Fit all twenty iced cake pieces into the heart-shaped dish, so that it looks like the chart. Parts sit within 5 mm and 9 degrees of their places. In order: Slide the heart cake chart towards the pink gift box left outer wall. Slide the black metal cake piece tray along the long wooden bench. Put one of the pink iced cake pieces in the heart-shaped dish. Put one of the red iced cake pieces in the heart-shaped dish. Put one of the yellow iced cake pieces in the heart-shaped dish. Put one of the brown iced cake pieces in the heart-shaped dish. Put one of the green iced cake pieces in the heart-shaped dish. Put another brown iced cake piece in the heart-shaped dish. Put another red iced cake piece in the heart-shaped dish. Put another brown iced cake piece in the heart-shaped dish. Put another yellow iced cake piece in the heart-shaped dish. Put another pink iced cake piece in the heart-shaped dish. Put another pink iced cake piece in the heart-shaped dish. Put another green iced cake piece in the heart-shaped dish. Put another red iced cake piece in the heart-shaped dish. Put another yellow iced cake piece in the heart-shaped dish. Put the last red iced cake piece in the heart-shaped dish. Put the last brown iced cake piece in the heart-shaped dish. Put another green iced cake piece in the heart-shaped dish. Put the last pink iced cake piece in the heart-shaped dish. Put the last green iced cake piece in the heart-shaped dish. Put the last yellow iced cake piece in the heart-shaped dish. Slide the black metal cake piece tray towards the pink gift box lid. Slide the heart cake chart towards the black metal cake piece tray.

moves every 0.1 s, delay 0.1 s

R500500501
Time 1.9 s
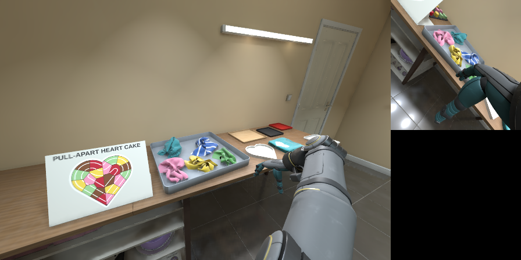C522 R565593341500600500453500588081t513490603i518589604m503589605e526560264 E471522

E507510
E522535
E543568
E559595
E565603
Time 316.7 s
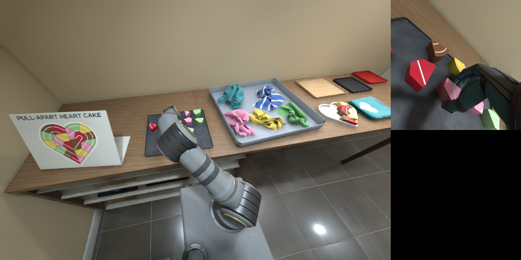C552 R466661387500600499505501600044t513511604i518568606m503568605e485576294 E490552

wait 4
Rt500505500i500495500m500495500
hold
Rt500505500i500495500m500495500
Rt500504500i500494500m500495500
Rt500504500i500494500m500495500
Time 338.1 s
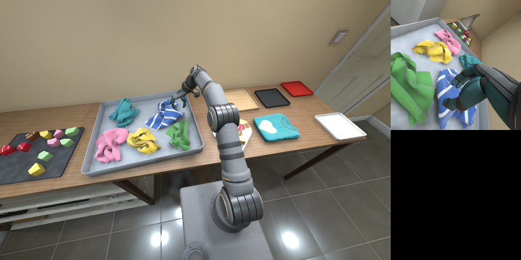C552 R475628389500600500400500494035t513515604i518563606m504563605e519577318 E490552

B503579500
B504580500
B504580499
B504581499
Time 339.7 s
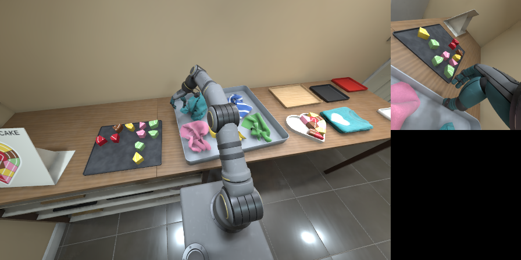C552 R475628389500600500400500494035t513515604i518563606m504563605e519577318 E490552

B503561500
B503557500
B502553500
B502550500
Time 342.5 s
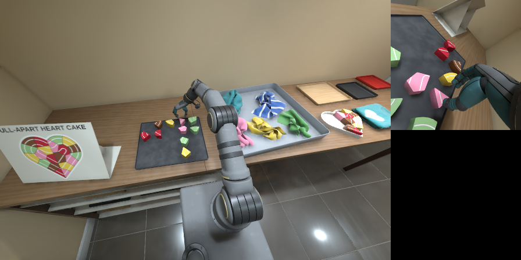C552 R476648389501600500400501493035t513515604i518563606m504563605e520581320 E490552

R501513500
hold
hold
hold
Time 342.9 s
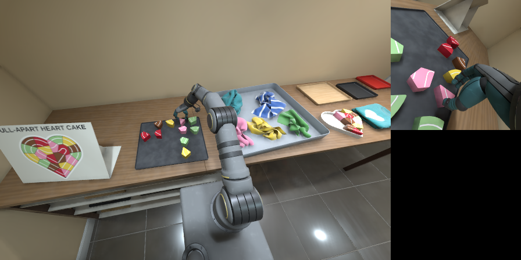C552 R476653389501600500400501493035t513515604i518563606m504563605e520583321 E490552

hold
R500501500
R500503500
R499506501
R499509501499501501500
R499512501
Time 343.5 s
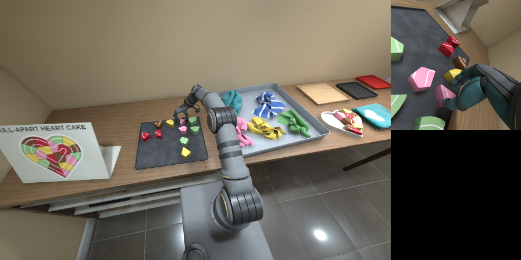C552 R476654389501600500400501493035t513515604i518563606m504563605e520584322 E490552

R499514501
R499514501
R499513501
R500510500
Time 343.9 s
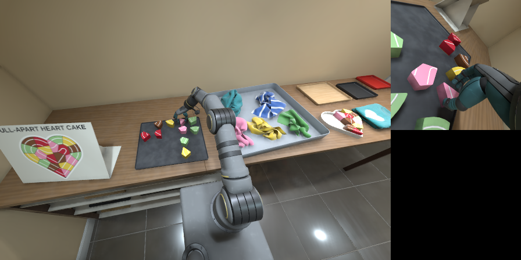C552 R476658390500600499400500494035t513515604i518563606m504563605e520586323 E490552

R500507500
hold
hold
R501500500
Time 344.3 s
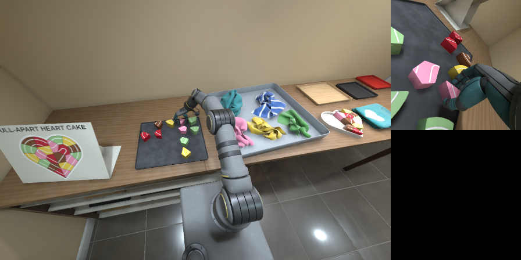C552 R476661390500600499400500494035t513515604i518563606m504563605e520588323 E490552

R501500500
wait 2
Rt500502500i500496500m500497500
Rt500505500i500493500m500495500
Rm500495500
Rt500504500i500493500m500495500
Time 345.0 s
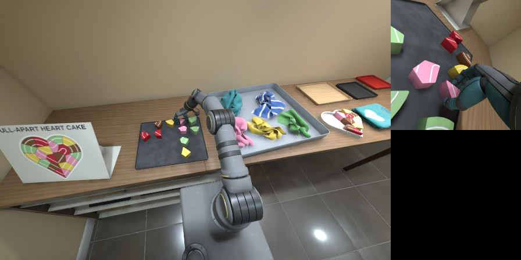C552 R476661390500600499400500494030t513517604i518559606m504561605e520588323 E490552

Rt500504500i500493500m500495500
Rt500504500i500493500m500495500
Rt500501500i500497499m500499500
Rt500505499i500496498m500499499
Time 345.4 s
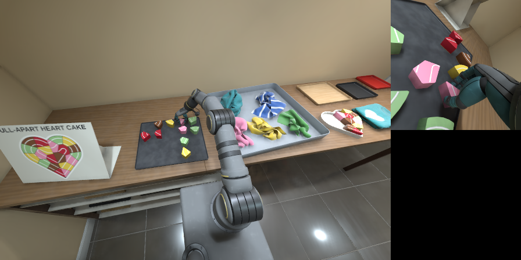C552 R476661390500600499400500494022t513520605i518552606m504556606e520588323 E490552

Rt500507499
Rt500508498i500496499m500497499
hold
hold
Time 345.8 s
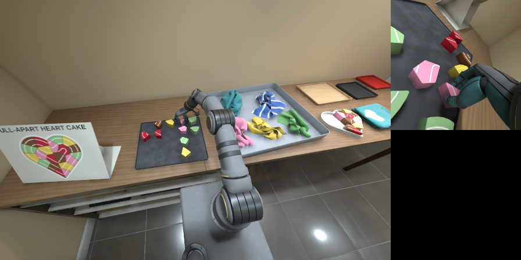C552 R476661390500600499400500494020t513521605i518551605m504556605e520588323 E490552

R500495500t500506499
R500490500
R501480500
R501470500
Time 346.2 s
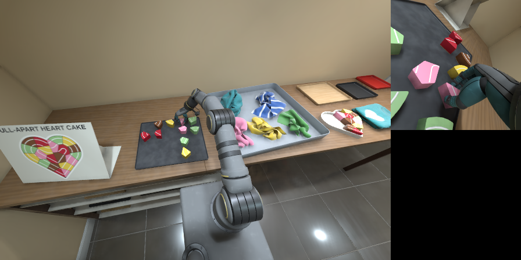C552 R476660390500600499400500494020t513521604i518551605m504555605e520587323 E490552

R501460500
R501453500
R501449499
R502447499
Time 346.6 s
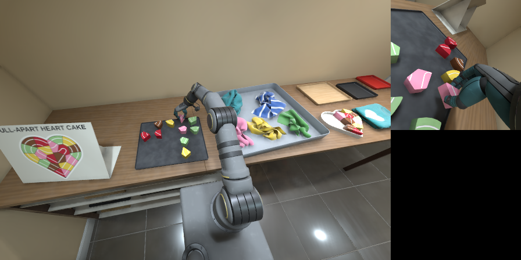C552 R476650390500600499400500494020t513521605i518551605m504555605e520583321 E490552

R501450499
R501455499
R501465500
R501475500
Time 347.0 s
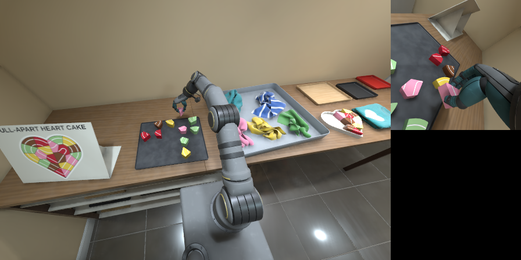C552 R476634390500600499400500494020t513521605i518551605m504555605e520579319 E490552

hold
hold
hold
hold
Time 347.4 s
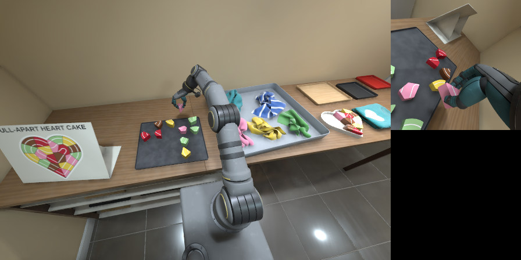C552 R476628390500600499400500494020t513521605i518551605m504555605e520578319 E490552

hold
Rt501507499
B499497500
B499492500
B498487500
R502499500 B498483500
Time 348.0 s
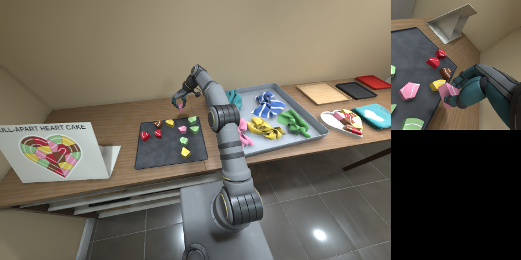C552 R476628390500600499400500494019t513521605i518551605m504555605e521578319 E490552

B497480500
B497476500
B496471500
B495467500
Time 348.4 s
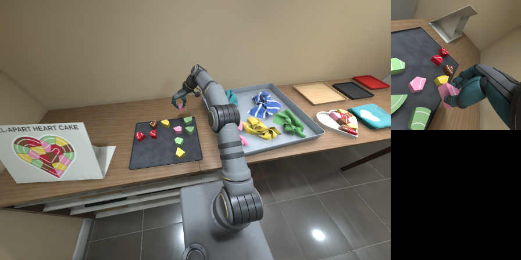C552 R476628389500600499400500494019t513521605i518551605m504555605e520578319 E490552

B495463500
B494459500
B494456500
B493452500
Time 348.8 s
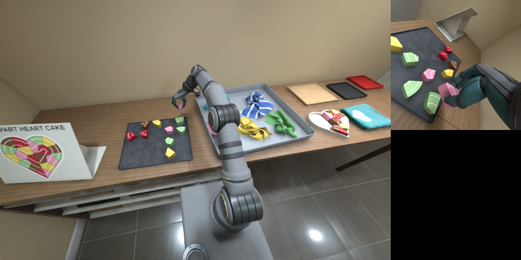C552 R476628389500600499400500494019t513521605i518551605m504555605e520578319 E490552

B493449500
B492445500
B492443500
B491440500
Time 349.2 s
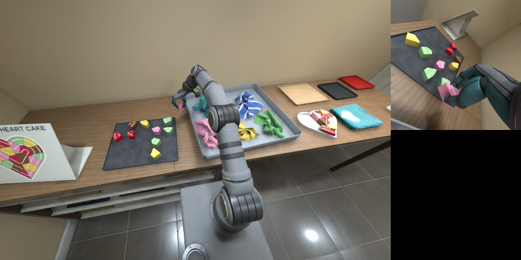C552 R476628389500600499400500494019t513521605i518551605m504555605e520578319 E490552

R501499500 B491437500
B490434500
B490431500
B490429500
